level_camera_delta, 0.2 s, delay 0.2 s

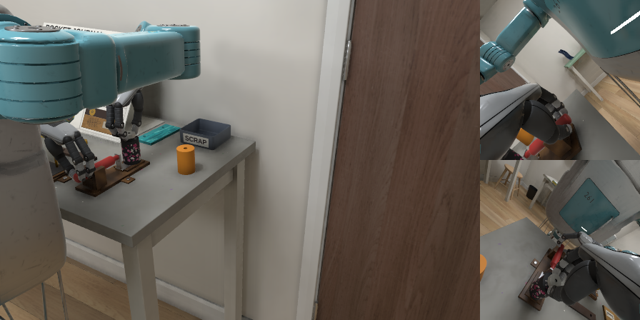R -258 386 914, -2 100 0, -56 -1 -83, 19, tips 15 28 124, 24 63 125, 7 61 125. L -333 428 781, 35 92 -19, -80 40 45, 18, tips 15 -31 124, 24 -63 126, 6 -64 125. Base. Camera 1277, 1 45 89, 100 -1 0

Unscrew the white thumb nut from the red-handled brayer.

R500500499501438498502t500498500i500501500m500501500 L500500500500500500485t500490497i499508498m500504499
